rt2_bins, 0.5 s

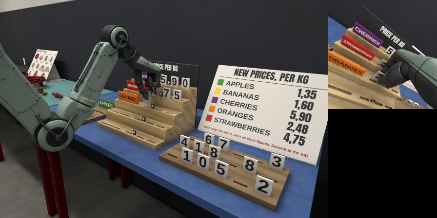R 622 81 158, 12 2 -99, 98 15 12, 0, tips 19 47 149, 22 67 151, 8 52 81, -14 49 73. Base. Camera 189 -633 369, 56 77 -31, 81 -58 2

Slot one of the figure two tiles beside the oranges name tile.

0 129 128 115 127 135 132 255 128 128 128 128 128 128 128 128 128 128 128 128 128 128 128
